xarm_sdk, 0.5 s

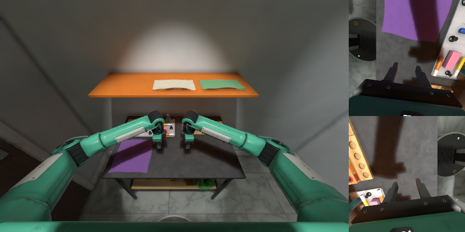R 554 -80 152, 0 0 -100, -100 0 0, 50. L 555 94 151, 0 0 -100, 100 0 0, 50. Base. Head 0 43. Camera 139 0 771, 73 0 -68, 0 -100 0
right.set_servo_cartesian([554.3, -79.7, 151.6, -179.9, -0.2, -89.7])
right.set_gripper_position(389)
left.set_servo_cartesian([555.0, 93.6, 150.5, -180.0, -0.2, 90.2])
left.set_gripper_position(384)
base.move(0.0, 0.0, 0.0)
head.move(0.1, 42.9)

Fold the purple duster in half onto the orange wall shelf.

right.set_servo_cartesian([554.3, -80.4, 151.5, -179.9, -0.2, -89.7])
left.set_servo_cartesian([555.0, 92.9, 150.6, -180.0, -0.2, 90.2])
base.move(0.0, 54.1, 0.1)
head.move(0.3, 42.9)
